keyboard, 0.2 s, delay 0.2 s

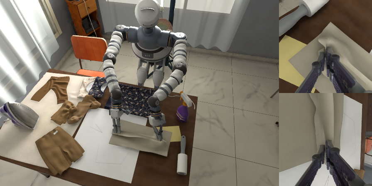R -172 1034 527, -2 78 -63, -26 -61 -75, 2. L 88 1023 472, 15 83 -54, -89 -13 -44, 3. Camera 1064, -3 78 62, 100 3 0

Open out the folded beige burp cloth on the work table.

R> f1 x2 L> x3
